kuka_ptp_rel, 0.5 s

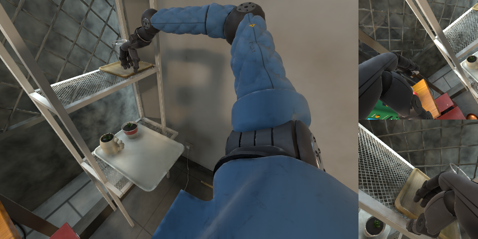R joints -33 123 32 76 112 -41 7, 622 -502 1180, 17 0 -99, 99 0 17, 36, tips 17 21 124, 26 73 125, 6 73 125, -15 74 121. L joints 126 -2 -63 78 78 -116 75, 429 -59 1365, 0 0 -100, -100 0 0, 96, tips 17 13 122, 29 -106 123, 6 -107 125, -18 -107 121. Torso joints 380. Camera 98 -75 1395, 42 -66 -62, -85 -53 0

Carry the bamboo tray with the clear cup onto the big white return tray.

R: PTP_REL {A1 -0.49, A2 0.17, A3 -0.01, A4 -0.10, A5 0.03, A6 0.45, A7 0.09}
R: GRIP(36.4)
L: PTP_REL {A1 -0.03, A2 0.01, A3 -0.02, A4 -0.05, A5 -0.03, A6 0.03, A7 -0.06}
